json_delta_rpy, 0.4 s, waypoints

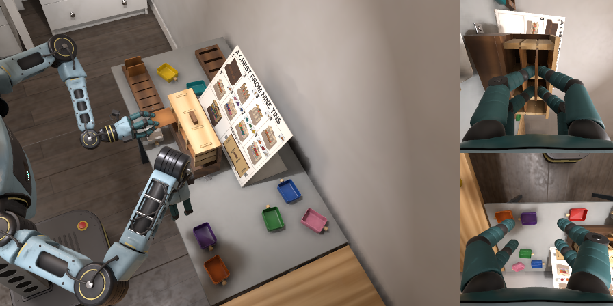R 474 -278 290, 0 0 -100, 0 100 0, 60, tips 19 -38 131, 19 38 131, -19 38 131, -19 -38 131. L 531 102 142, 100 0 -3, 3 1 100, 0, tips 19 7 130, 19 -7 130, -19 -7 131, -19 6 131. Base. Camera 341 -724 1352, 27 43 -86, 91 -41 8

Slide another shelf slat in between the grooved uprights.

{"right": {"position": {"x": 0.0, "y": -0.1, "z": -0.2}, "rotation": {"roll": 0.0, "pitch": -0.1, "yaw": -0.4}, "thumb": {"thumb_x": 0.0, "thumb_y": 0.5, "thumb_z": -0.2}, "index": {"index_x": 0.0, "index_y": -0.2, "index_z": 0.0}, "middle": {"middle_x": 0.0, "middle_y": -0.1, "middle_z": 0.0}, "ring": {"ring_x": 0.0, "ring_y": 0.2, "ring_z": 0.0}}, "left": {"position": {"x": 8.9, "y": 0.3, "z": 0.0}, "rotation": {"roll": 0.7, "pitch": 0.3, "yaw": 0.1}, "thumb": {"thumb_x": 0.0, "thumb_y": -19.5, "thumb_z": -11.5}, "index": {"index_x": 0.0, "index_y": 32.8, "index_z": -24.2}, "middle": {"middle_x": 0.0, "middle_y": 34.0, "middle_z": -25.5}, "ring": {"ring_x": 0.0, "ring_y": -34.7, "ring_z": -26.3}}, "base": {"forward": -0.1, "left": 0.0, "turn_left": 0.0}}
